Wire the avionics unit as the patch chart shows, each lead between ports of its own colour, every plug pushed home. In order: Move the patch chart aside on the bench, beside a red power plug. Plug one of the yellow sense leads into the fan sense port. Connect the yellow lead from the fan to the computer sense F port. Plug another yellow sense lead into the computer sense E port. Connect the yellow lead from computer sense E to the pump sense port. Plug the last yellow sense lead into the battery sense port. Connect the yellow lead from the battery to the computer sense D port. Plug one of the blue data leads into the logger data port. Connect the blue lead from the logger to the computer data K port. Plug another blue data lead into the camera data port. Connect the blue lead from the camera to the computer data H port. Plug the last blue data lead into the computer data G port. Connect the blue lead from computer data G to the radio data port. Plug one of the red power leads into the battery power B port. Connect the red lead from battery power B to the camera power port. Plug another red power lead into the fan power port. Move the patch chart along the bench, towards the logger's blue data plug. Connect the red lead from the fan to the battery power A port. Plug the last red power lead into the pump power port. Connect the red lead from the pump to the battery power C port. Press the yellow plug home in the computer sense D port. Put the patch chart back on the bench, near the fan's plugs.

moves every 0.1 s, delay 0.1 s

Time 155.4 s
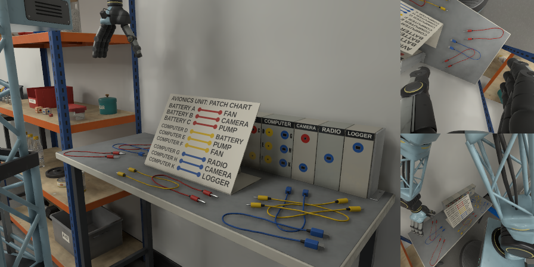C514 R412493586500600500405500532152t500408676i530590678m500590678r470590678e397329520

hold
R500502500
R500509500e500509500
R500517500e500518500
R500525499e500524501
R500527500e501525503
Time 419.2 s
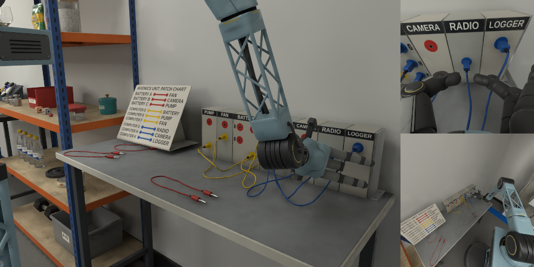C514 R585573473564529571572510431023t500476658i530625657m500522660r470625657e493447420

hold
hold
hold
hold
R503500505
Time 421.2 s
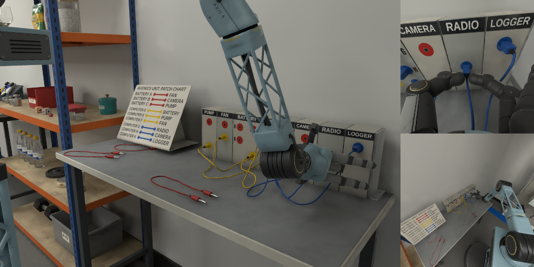C514 R589574477565524572571512431005t500484658i530625657m500512660r470625657e494453421

Rt500505499m500494499
Rt500505499m500499499
R500500501t500500499m500499499
R501500502t500507495i500497502m500487492r500498502
R503500503t500514490i500494505m500475483r500494505
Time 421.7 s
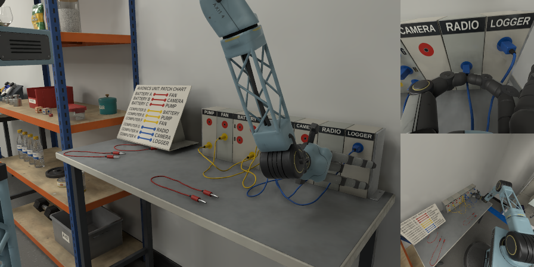C514 R589574477565524572571512431000t500487658i530625657m500509660r470625657e494453421

R504500505t500520485i500493506m500467474r500491508
R505499506i500492506r500492506
R507499508i500492506r500492506
R508499510i500492506r500492506
R509499511t500520486i500492505m500467475r500492505
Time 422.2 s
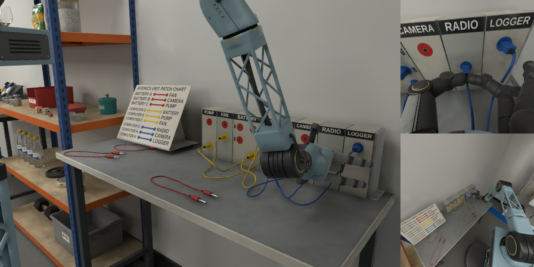C514 R589574477565524572571512431000t500487657i530613666m500509660r470613666e494453421

R510499511i500492505r500492505
R509499512i500492505
Ri500492505r500494503
Ri500493504r500495503
R508499511r500495502
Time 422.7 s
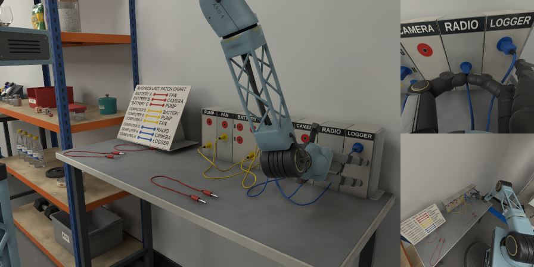C514 R589574478565525572571512431000t500487657i530601674m500509660r470602673e494453422

R504499506r500496502
R501500502t500520487m500468476r500498501
R500500501t500513491i500506496m500477484r500506497
Rt500500497i500515491m500496495r500516490
Rt500491500i500516490m500510499r500516490
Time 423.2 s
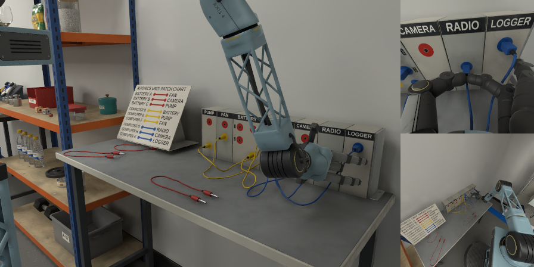C514 R589574478565524572571512431000t500487658i530601673m500509660r470602673e494453422

R501500501t500489501i500516489m500513501r500516489
Ri500514489m500514502r500513490
Rt500495501m500506501
Rr500504496
R499499500499500501500m500499500
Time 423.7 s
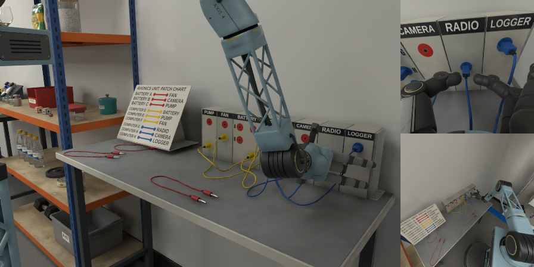C514 R589574478565524572571512431022t500477658i530624658m500522660r470623659e494453422

R495494496495499504500r500503497
R490488491491498509500
R488484488488497511500
R488483486487498512500t500501500
R488483486487498512500
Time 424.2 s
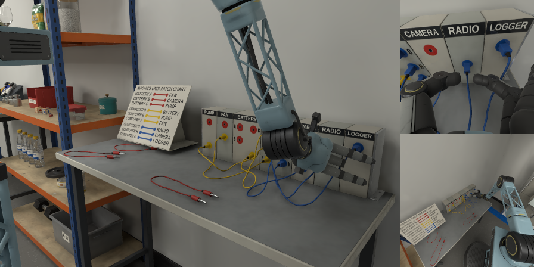C514 R586570474560540570572512431022t500476658i530625657m500521660r470622659e493440424

R488484488488498512500
R492490491491498508500
hold
hold
hold
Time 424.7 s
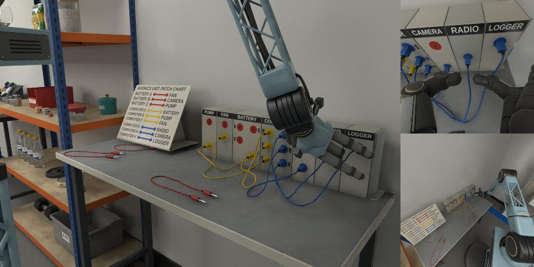C514 R582565469552557564572512431021t500477658i530625657m500521660r470623659e490424429

R487491498t500498500m500502500
R474484496t500497500m500503500
R461481499t500497500
R453484505500501500500
R449490515499503500500
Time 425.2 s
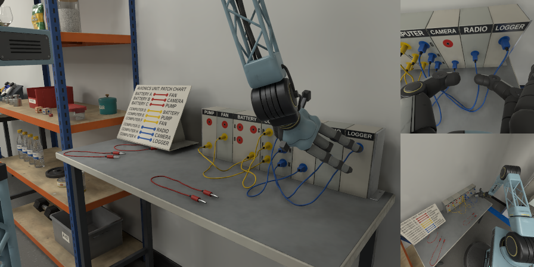C514 R570559469552557563571512431026t500474658i530625657m500524660r470623659e488415428

R448495521499505499500
R448500526498506499500
R450502527498506499500
R450504529498506499500
R451505530498507499500e495496540
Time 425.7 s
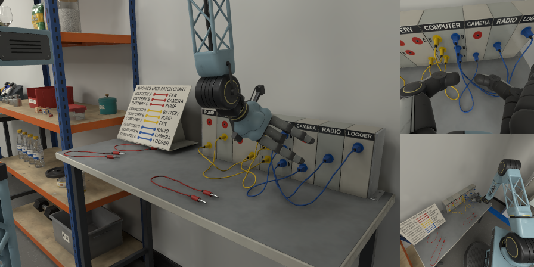C514 R544558480559558556564508424027t500474658i530625657m500524660r470623659e484404438

R451505531498507499500e494498545
R452506531498507499500
R452507531498507500500
R452507531498507500500
R453507532497506499500
